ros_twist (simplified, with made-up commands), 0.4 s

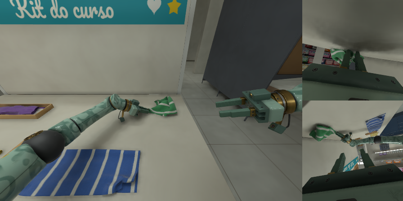R 529 -244 1001, 29 88 -37, -95 31 -1, 47. L 763 32 815, 36 -77 -53, 91 42 0, 15. Base. Head 0 32. Camera 244 0 1211, 85 0 -52, 0 -100 0

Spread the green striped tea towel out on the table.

right_twist: {linear: {x: 0.000, y: 0.000, z: 0.000}, angular: {x: 0.00, y: 0.00, z: 0.00}}
right_gripper: {position: 0.047}
left_twist: {linear: {x: -0.001, y: 0.000, z: 0.001}, angular: {x: 0.00, y: 0.00, z: 0.00}}
left_gripper: {position: 0.000}
cmd_vel: {linear: {x: 0.000, y: 0.000}, angular: {z: 0.000}}
head: {pan: 0.00, tilt: 0.00}
